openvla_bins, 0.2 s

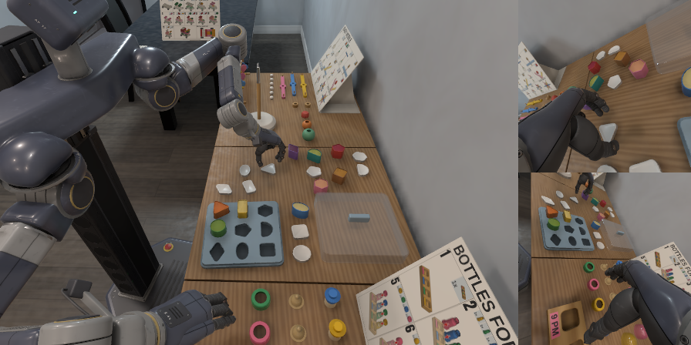R -116 273 510, 2 73 68, 68 -51 53, 96, tips 15 -12 123, 21 106 124, 4 106 125, -13 107 122, -28 104 102. L 36 -41 1011, 1 72 69, -90 31 -31, 52, tips 15 -13 124, 24 -80 125, 7 -81 125, -10 -41 66, -21 -39 60. Camera 759, -2 -73 -68

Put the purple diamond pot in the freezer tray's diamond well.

128 128 128 128 128 128 255 128 128 128 128 128 128 128 128 128 128 128 128 128 128 128 144 112 144 128 128 128 139 128 128 128 128 128 128 128 128 128 128 128 128 128 128 128
